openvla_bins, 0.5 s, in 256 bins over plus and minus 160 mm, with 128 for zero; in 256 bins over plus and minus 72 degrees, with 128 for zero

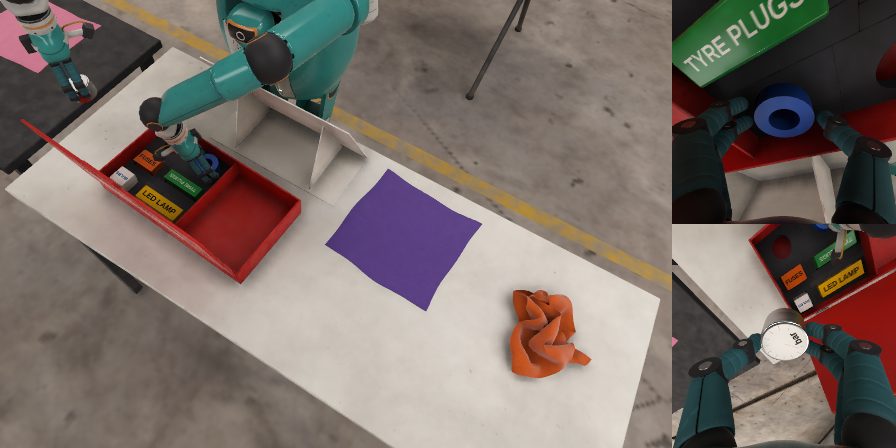R -556 -300 953, -6 47 88, 46 80 -39, 43, tips 0 -31 145, 12 30 146, -12 29 146. L -351 -161 1194, 19 34 92, -45 -80 39, 74, tips 0 46 146, 12 -47 146, -12 -44 147. Base. Camera 1041, 6 -47 -88

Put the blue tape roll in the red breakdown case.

154 138 175 130 121 132 58 128 128 128 128 128 128 128 128 128 135 112 93 127 127 129 149 128 128 128 128 132 128 128 128 128 128 128 128
